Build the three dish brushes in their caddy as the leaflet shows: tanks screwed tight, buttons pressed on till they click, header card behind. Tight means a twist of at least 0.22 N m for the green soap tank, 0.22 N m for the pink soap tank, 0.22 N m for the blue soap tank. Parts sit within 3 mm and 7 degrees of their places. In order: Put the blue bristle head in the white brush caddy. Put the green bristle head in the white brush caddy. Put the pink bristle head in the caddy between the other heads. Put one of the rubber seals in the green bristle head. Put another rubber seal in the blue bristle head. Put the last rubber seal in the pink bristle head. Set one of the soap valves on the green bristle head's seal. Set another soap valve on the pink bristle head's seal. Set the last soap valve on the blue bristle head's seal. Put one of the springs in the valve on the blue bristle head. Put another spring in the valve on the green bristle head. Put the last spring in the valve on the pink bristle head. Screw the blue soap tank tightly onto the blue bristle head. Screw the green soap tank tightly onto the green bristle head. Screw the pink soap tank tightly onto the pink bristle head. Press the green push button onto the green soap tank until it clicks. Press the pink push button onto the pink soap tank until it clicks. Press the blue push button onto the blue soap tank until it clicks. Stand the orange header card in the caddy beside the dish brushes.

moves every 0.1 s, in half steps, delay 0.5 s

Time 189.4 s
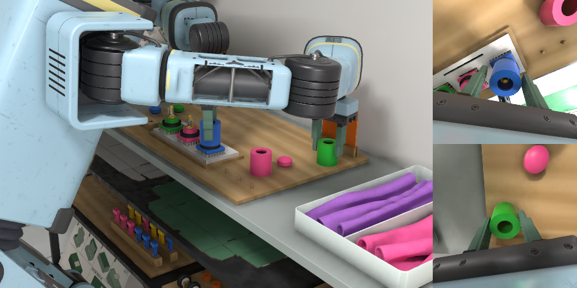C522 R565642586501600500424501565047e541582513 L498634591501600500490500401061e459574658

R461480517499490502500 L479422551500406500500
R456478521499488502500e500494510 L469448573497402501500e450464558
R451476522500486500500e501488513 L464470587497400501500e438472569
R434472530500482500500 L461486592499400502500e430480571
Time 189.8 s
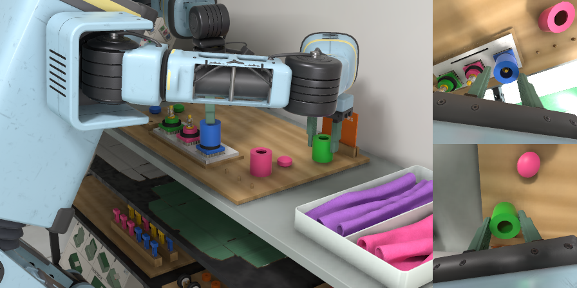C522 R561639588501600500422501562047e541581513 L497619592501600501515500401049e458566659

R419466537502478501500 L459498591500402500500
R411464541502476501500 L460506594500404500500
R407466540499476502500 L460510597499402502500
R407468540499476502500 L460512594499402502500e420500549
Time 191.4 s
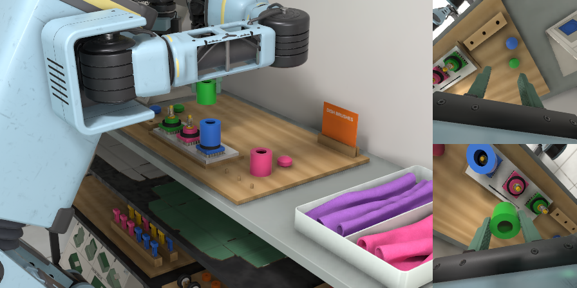C522 R491616619500600501400500504047e530569553 L465615669501600500502500600049e394561698

R496546502
R500524500500498500500
hold
R500500500
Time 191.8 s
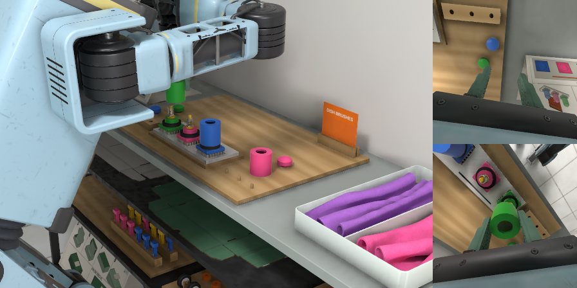C522 R475623626501600500401501486047e522572565 L460619682501600500447500585049e384564699

hold
hold
R500502500501500498500
R500504500
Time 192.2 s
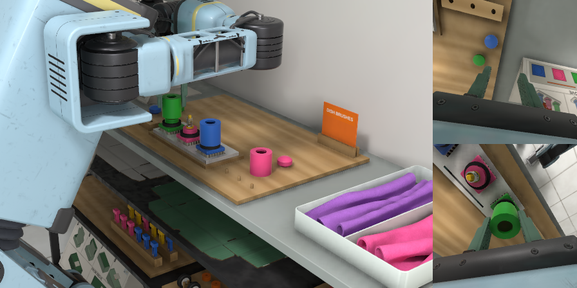C522 R474629627500600500401500483047e522576566 L460620682501600500444500583049e384564699

R500506500
R501506498502508501500
R501504498502544501500
R500502500500582500500
R500502500499598502500
R500502500499604502500
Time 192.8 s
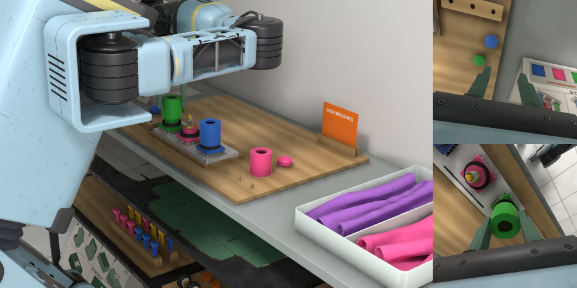C522 R475630627501600501401501483047e522576566 L460620682501600500444500583049e384564699

R500502500500604500500
R500502500500602500500
R503502499500602500500
R503502499500604500500e500496500
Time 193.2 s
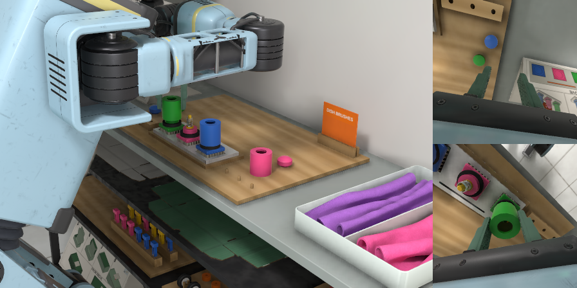C522 R475631626501600501403500524047e522577565 L460620682501600500444500583049e384564699

R503502499500604500500
R503502499500604500500
R503502499500604500500
R501502498500602500500
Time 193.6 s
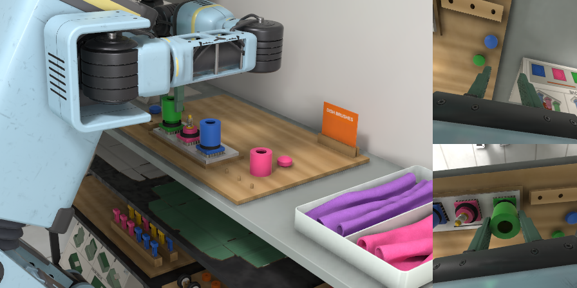C522 R474631626501600501449499586047e522578566 L460620682501600500444500583049e384564699

R501502498500604500500
R501502498500602500500
R501502498500604500500
R501502498498604499500
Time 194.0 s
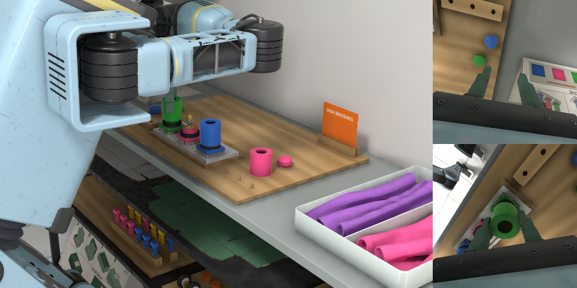C522 R474631626500600501524499597047e522578565 L460620682501600500444500583049e384564699

R501502498497604501500
R501502498499604502500
R501502498500604500500e499500502
R500502500500604500500
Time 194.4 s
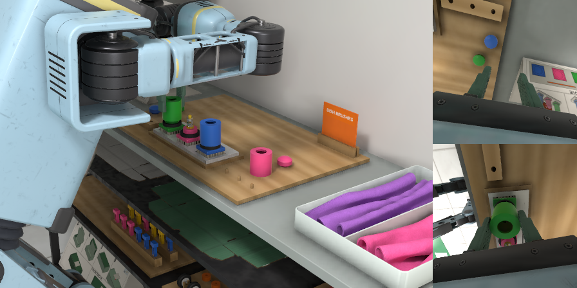C522 R475631626500600502585499552047e523579565 L460620682501600500444500583049e384564699

R500502500500602500500
R500502500499602502500
R500502500499604502500
R500502500499602502500
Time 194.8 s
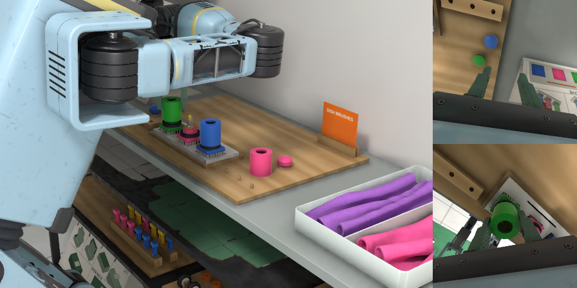C522 R475631626500600502597500476047e522580565 L460620682501600500444500583049e384564699

R500502500500602500500
R500502500500604500500e499500502
R500502500500604500500
R500502500500596500500
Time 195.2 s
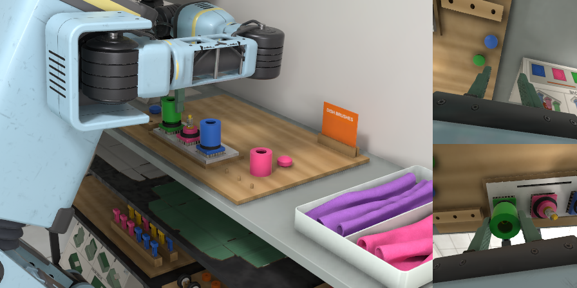C522 R475631626500600502552501414047e522581565 L460620682501600500444500583049e384564699

R499500502500560500500
hold
R500500500502504501500
hold
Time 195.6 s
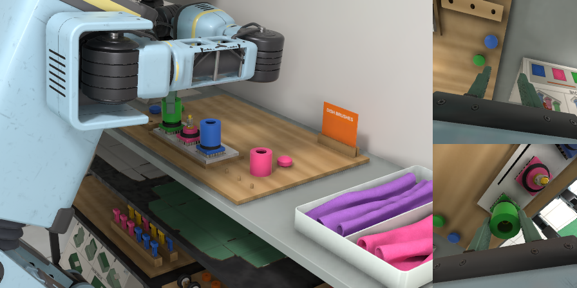C522 R475631626501600501477501403047e522582565 L460620682501600500444500583049e384564699

hold
R499502502500452500514
R499502502498406499509
R500500500498392499500
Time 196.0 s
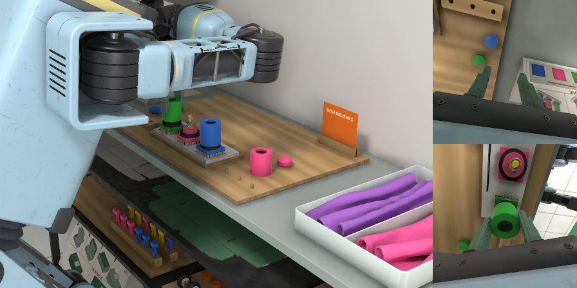C522 R475631626501600501444501417047e522582565 L460620682501600500444500583049e384564699

R500500500501390498500
R500500500501390498500
R501500498500388500500
R500500500500390500500
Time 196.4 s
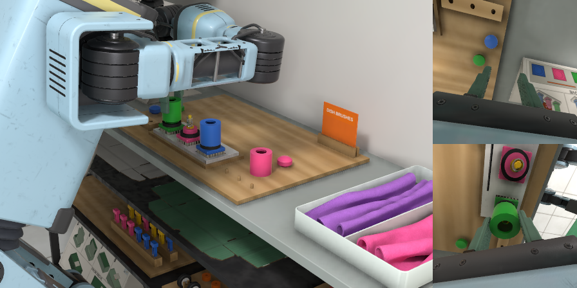C522 R475631627500600501465501406056e522582566 L460620682501600500444500583049e384564699

R500500500500390500500
R500498500501390498500
R500500500501390498500
R500500500500390500500
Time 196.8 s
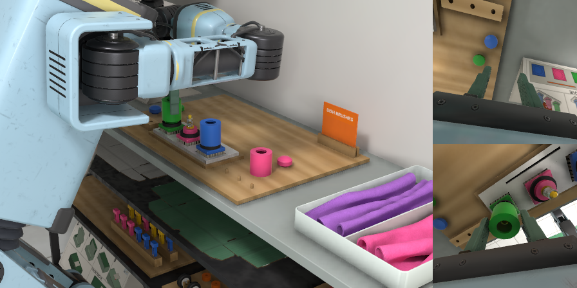C522 R475631626501600501546501411056e522581565 L460620682501600500444500583049e384564699

R500500500500390500500
R500500500500390500500
R500500500499388497500
R500500500501390498500
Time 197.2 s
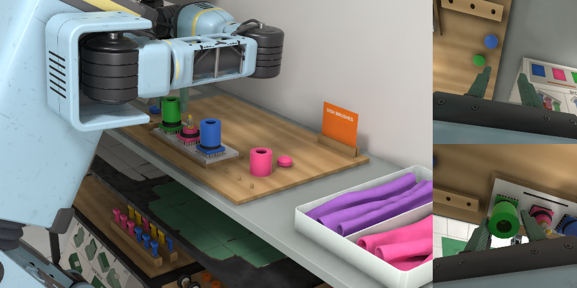C522 R475631626501600502597500475056e522579565 L460620682501600500444500583049e384564699

R500500500500390500500
R500500500500390500500
R500500500501390498500
R500500500501390498500
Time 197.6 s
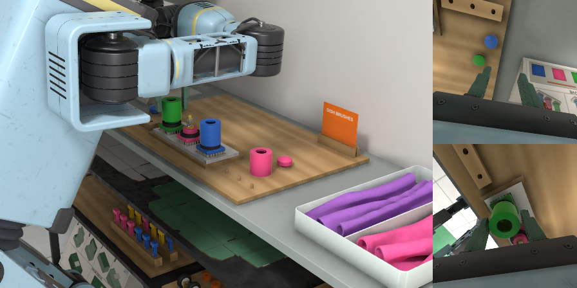C522 R475631626500600501584499555056e522579565 L460620682501600500444500583049e384564699

R500500500498390499500
R500500500498390499500
R500500500500390500500
R500500500500390500500
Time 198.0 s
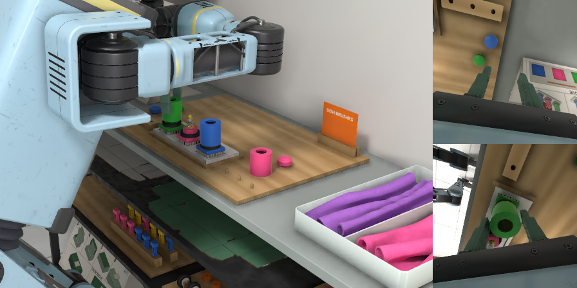C522 R475631626500600502515498599056e522578565 L460620682501600500444500583049e384564699

R500500500501390498500
R500500500501388498500
R500500500498390499500
R500500500498390499500
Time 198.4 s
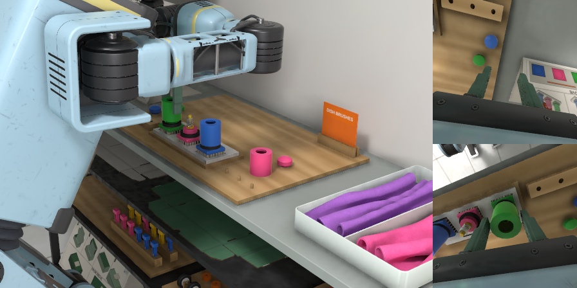C522 R475631626500600501437499578056e522578565 L460620682501600500444500583049e384564699

R500500500500406500480
R500500500500482500500e500492500
R500500500500566500500
R500502500500604500500
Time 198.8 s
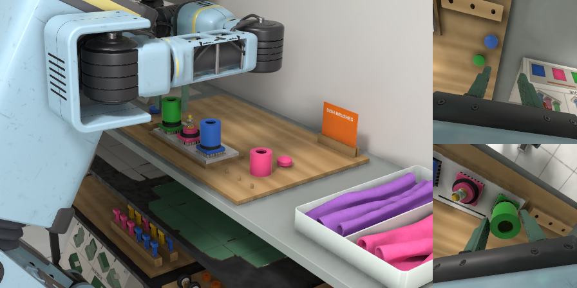C522 R475631626500600502400500504056e522577565 L460620682501600500444500583049e384564699

R500502500500610500500
R500502500500610500500
R500502500500610500500
R500502500502612501500
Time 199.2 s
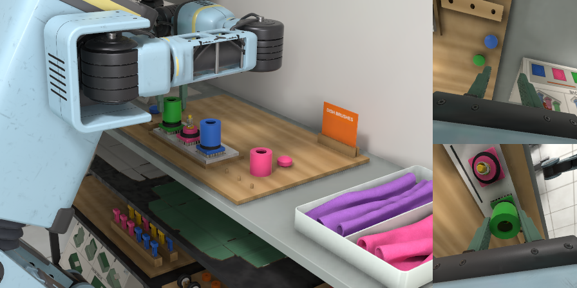C522 R475631626500600501405501470047e522576565 L460620682501600500444500583049e384564699

R502502501502610501500
R502502501499610502500
R502502501499610502500
R501502498500612500500
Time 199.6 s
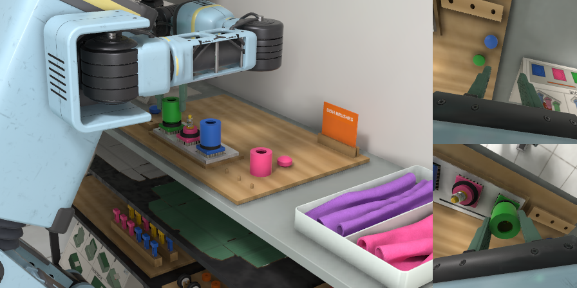C522 R474631626501600501413500550047e522577566 L460620682501600500444500583049e384564699

R501502498502612501500e500498500
R501502498502610501500
R500502500500610500500
R500502500499610502500
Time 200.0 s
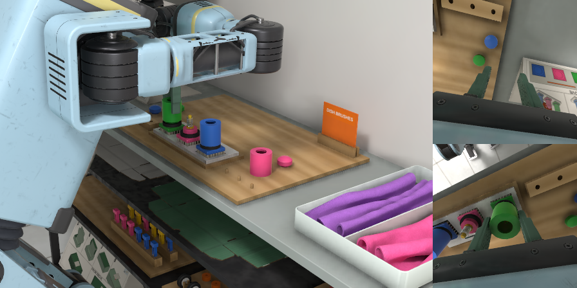C522 R475631627500600501479499598047e522578566 L460620682501600500444500583049e384564699

R500502500499610502500
R501502498500610500500
R501502498500610500500
R500502500500612500500
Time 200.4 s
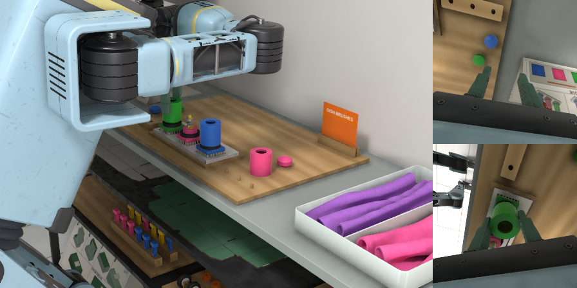C522 R475632626500600502558498581047e522578565 L460620682501600500444500583049e384564699

R500502500499612502500
R500502500499610502500
R500502500500610500500e499502502
R500502500500610500500
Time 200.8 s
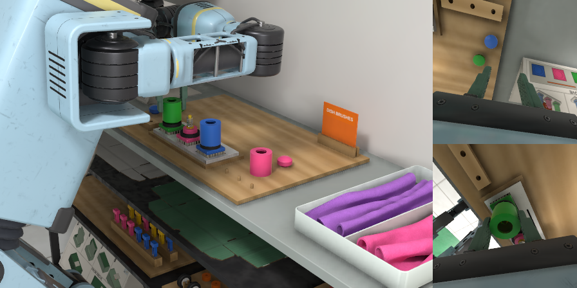C522 R475632626501600502599499511047e522580565 L460620682501600500444500583049e384564699

R500502500500610500500
R500502500500612500500
R500502500502610501500
R500502500502610501500
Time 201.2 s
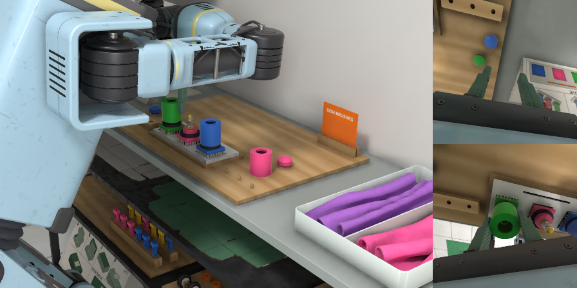C522 R475632627500600501575501434047e522581565 L460620682501600500444500583049e384564699

R500502500499604502500e500502500
R500502500499564502500
R500500500500522500500
hold
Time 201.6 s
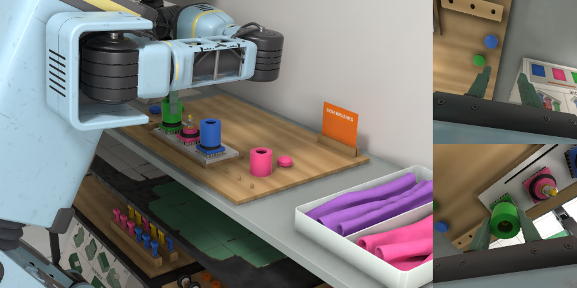C522 R475632626501600501501501400047e522582565 L460620682501600500444500583049e384564699

hold
R500500500500454500514
R500500500501408498509
R500500500501390498500
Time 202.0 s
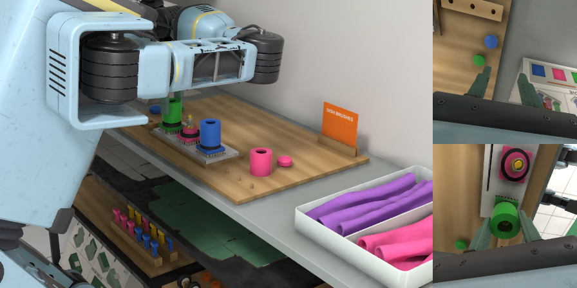C522 R475632626500600501444501417047e522583565 L460620682501600500444500583049e384564699

R500500500500388500500
R500500500500390500500
R500500500501390498500
R500500500501390498500
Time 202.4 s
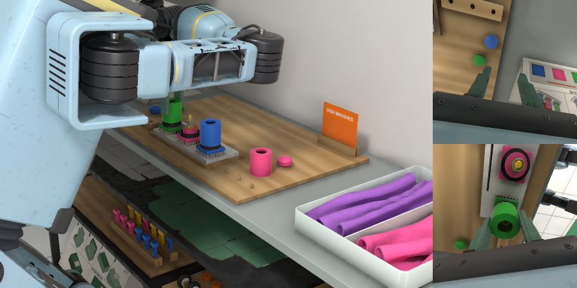C522 R475632626500600501465501406055e522582565 L460620682501600500444500583049e384564699

R500500500501390498500
R500500500498390499500
R500500500498390499500
R500500500500390500500
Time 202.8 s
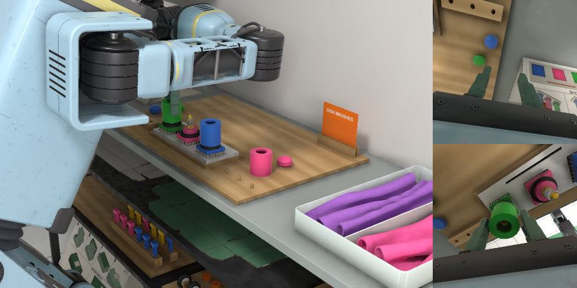C522 R475632626500600501547501412056e522581565 L460620682501600500444500583049e384564699

R500500500500388500500
R500500500501390498500
R500500500501390498500
R500500500500390500500
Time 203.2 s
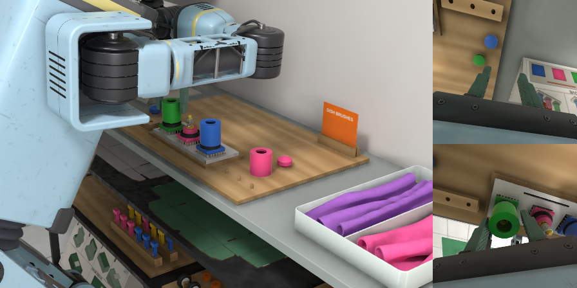C522 R475632626501600501597500475056e522580566 L460620682501600500444500583049e384564699

R500500500500390500500
R500500500500390500500
R500500500500390500500
R500500500501390498500
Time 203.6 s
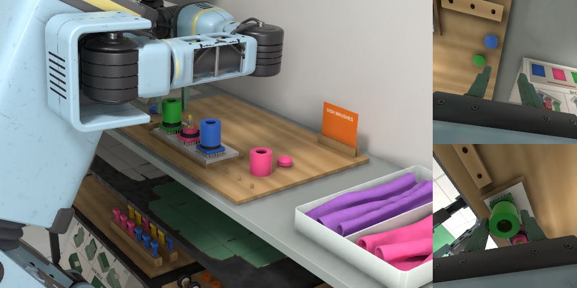C522 R475632626501600501583498555056e522579565 L460620682501600500444500583049e384564699

R500500500501390498500
R500500500498390499500
R502500501498392499500
R500500500501390498500
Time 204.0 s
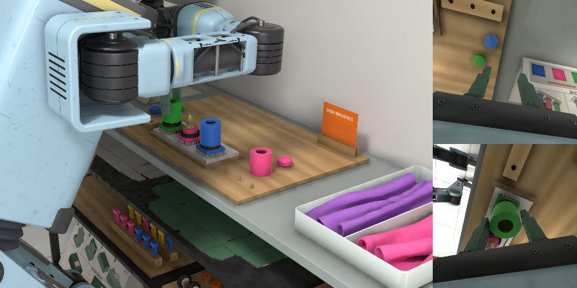C522 R475632626500600501514499599056e522578565 L460620682501600500444500583049e384564699

R500500500501388498500
R500500500498390499500
R500500500498390499500
R500500500500390500500
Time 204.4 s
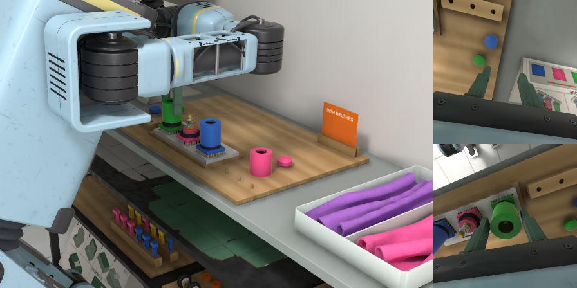C522 R475632626500600501437499577056e522578565 L460620682501600500444500583049e384564699

R500500500500406500480
R500500500500482500500e500492500
R500502500500566500500
R500502500500604500500
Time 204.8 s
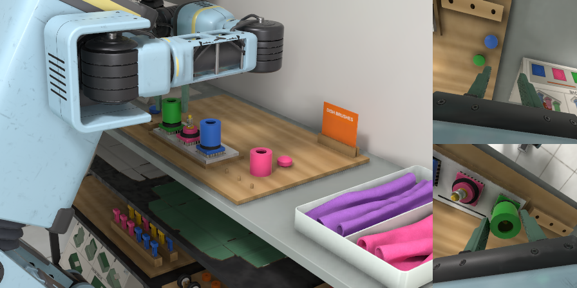C522 R475632626501600501400501504056e522577566 L460620682501600500444500583049e384564699

R500500500500610500500
R500500500502612501500
R500502500502612501500
R500502500501612503500
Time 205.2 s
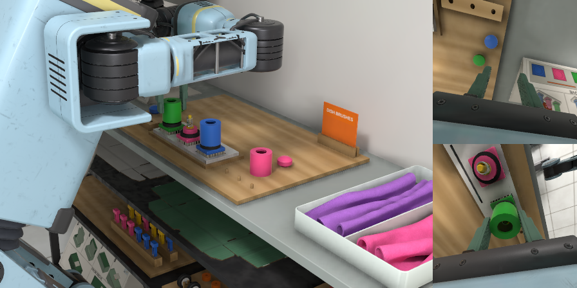C522 R475632626500600501405501469047e522576565 L460620682501600500444500583049e384564699

R502502501499612502500
R502502501500610500500
R500502500500612500500
R500502500502610501500
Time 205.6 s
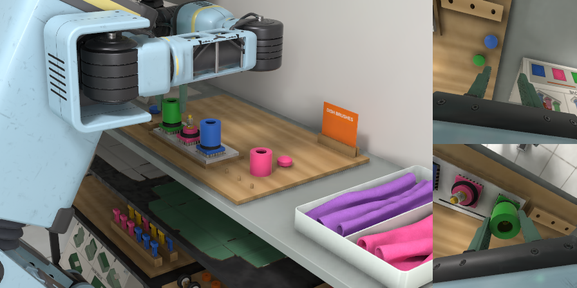C522 R475632626501600501413500549047e522577565 L460620682501600500444500583049e384564699

R502502501502610501500e500498500
R502502501500610500500
R501502498500610500500
R501502498500610500500
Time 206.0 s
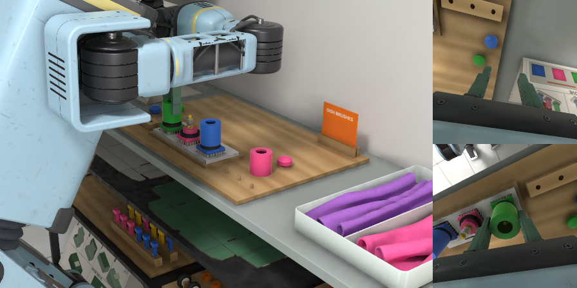C522 R474632626501600501479499598047e522578566 L460620682501600500444500583049e384564699

R501502498500610500500
R501502498500610500500
R501502498500612500500
R501502498499610502500
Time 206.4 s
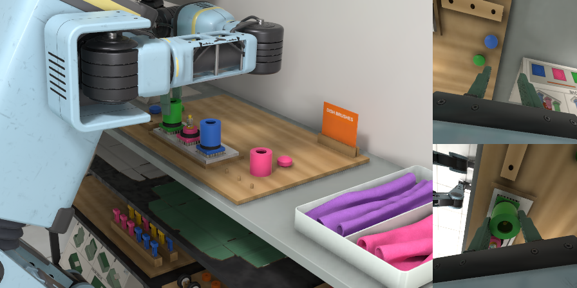C522 R474632627500600501559499581047e522578565 L460620682501600500444500583049e384564699

R501502498499610502500
R500502500497610501500
R500502500497612501500e498500503
R500502500500610500500
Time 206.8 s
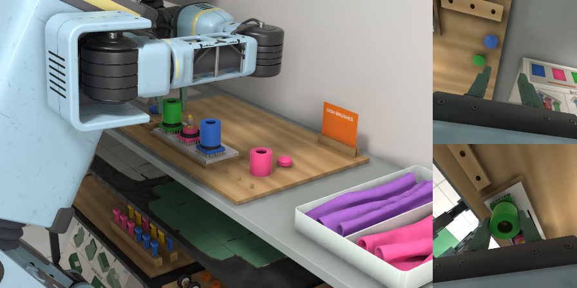C522 R475632627500600502599500511047e522580565 L460620682501600500444500583049e384564699

R501502498500610500500
R500502500500610500500
R500502500499610502500
R500500500499610502500
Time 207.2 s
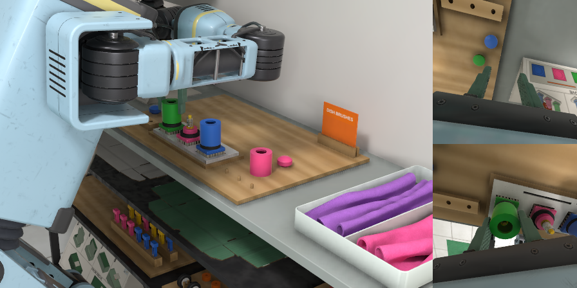C522 R475632627500600501574501433047e522581565 L460620682501600500444500583049e384564699

R498500499500604500500
R498500499500564500500
hold
hold
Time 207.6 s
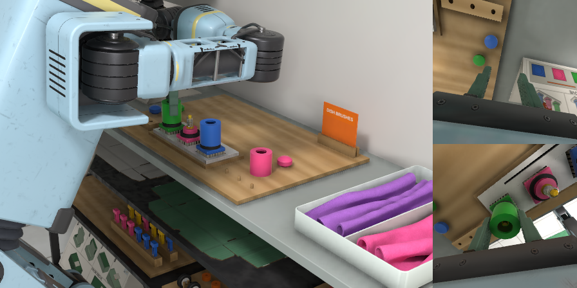C522 R475633626501600501500501400047e522583565 L460620682501600500444500583049e384564699

R500500500500500500500
hold
R500500500500492500514
R500500500500454500509
